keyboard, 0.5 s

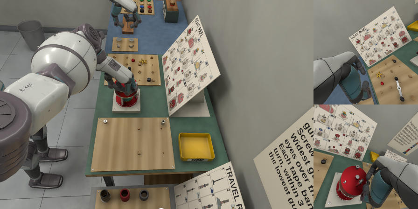R -94 622 553, 0 100 -1, 93 -1 -36, 8, tips 24 38 133, 26 78 135, 9 54 89. L -102 539 903, 0 100 -1, -100 0 -7, 13, tips 24 -35 134, 26 -81 135, 9 -54 93. Base. Camera 728, 6 78 62, 100 -8 0

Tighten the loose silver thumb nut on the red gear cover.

R> d3 r1 w1 q51 middle 0 0 2
